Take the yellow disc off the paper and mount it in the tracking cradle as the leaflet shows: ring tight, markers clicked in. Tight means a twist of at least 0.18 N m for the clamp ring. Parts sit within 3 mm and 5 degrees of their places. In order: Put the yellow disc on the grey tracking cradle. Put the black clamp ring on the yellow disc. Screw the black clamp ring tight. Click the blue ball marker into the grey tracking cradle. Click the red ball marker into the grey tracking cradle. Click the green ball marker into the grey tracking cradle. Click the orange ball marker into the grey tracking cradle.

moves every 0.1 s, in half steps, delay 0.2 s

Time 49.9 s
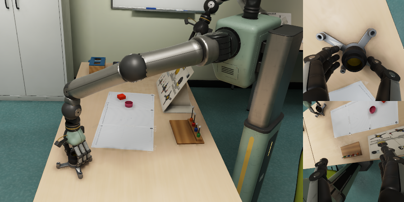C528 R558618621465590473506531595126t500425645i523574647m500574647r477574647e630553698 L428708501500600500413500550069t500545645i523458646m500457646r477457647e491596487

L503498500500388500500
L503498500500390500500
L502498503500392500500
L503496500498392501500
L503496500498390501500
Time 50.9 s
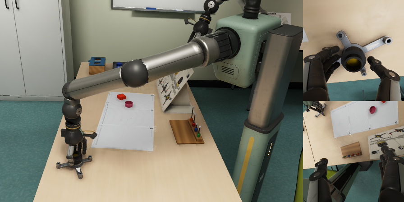C528 R558618621465590473506531595126t500425645i523574647m500574647r477574647e630553698 L428708501500600500508500400069t500545645i523458646m500457646r477457647e492601486

L503498500498390501500
L503498498498390501500
L503496500500390500500
L503496500500392500500
L503498500500388500500
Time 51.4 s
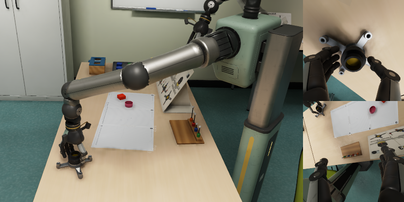C528 R558618621465590473506531595126t500425645i523574647m500574647r477574647e630553698 L428708501500600500590500457069t500545645i523458646m500457646r477457647e493604486

L502498499500396500500e501504504
L502496499500436500500
hold
L504498499500496500500
hold
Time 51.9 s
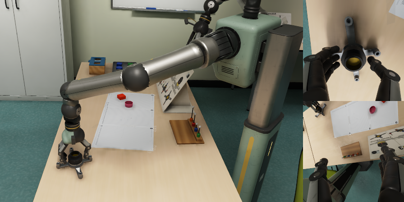C528 R558618621465590473506531595126t500425645i523574647m500574647r477574647e630553698 L428707501500600500597500525069t500545645i523458646m500457646r477457647e493605486

hold
Lt500498500i500502500m500502500r500502500
Lt500495500i500505501m500505500r500505500
Lt500492500m500505500
Lt500495500i500505500m500505500r500505500
Lt500495500i500505500m500505500r500505500
Lt500495500i500505500m500505500r500505500
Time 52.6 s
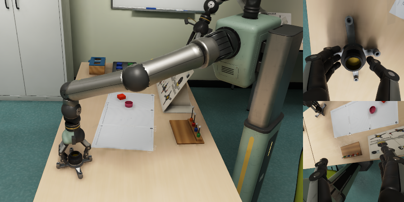C528 R558618621465590473506531595126t500425645i523574647m500574647r477574647e630553698 L428708501500600500597500526061t500540645i523462647m500461646r477461647e493605486

Lt500498500i500501500m500501500r500501500
Lt500495499i500501500m500502500r500501500
Lt500491498i500503499m500505499r500503499
Lt500489498m500506499
L503496500498508501500t500488498i500505499m500508499r500505499
L501496502500546500500i500504500m500509499r500504500
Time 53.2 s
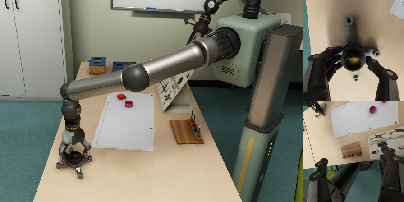C528 R558618621465590473506531595126t500425645i523574647m500574647r477574647e630553698 L428708501500600500597500526056t500537645i523467647m500463647r477466646e493605486

L501496502500588500500m500510499
L501496502501606502500t500489498i500503500m500511499
L501496502503610500500
L501498502502610499500t500490498m500510499
L502498503500612500500i500502500m500509499r500501500
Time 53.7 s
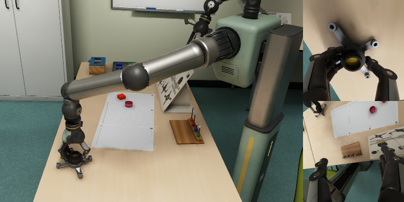C528 R558618621465590473506531595126t500425645i523574647m500574647r477574647e630553698 L429708501500600500593500463055t500535645i523470646m500463647r477470646e493603486

L502496503500612500500t500491499i500501500
L504496502500610500500e490488507
L505498504500610500500
L505496504502610499500t500491499m500508499
L505498504502612499500r500501500
